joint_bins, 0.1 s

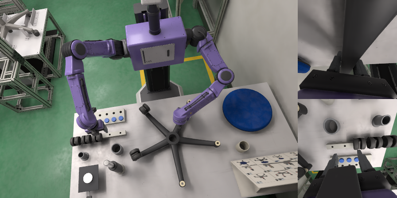R joints 150 32 -4 97 -16 -61 11, 496 -411 172, 0 1 -100, 11 -99 -1, 61. L joints 73 26 84 89 -39 -134 -100, 397 133 27, -45 33 -83, -58 -81 0, 36. Torso joints 656. Base. Camera 862 -68 1211, -45 -3 -89, 13 99 -9

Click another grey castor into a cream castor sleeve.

126 132 123 127 126 133 126 164 128 128 128 128 128 128 128 0 128 128 128 128
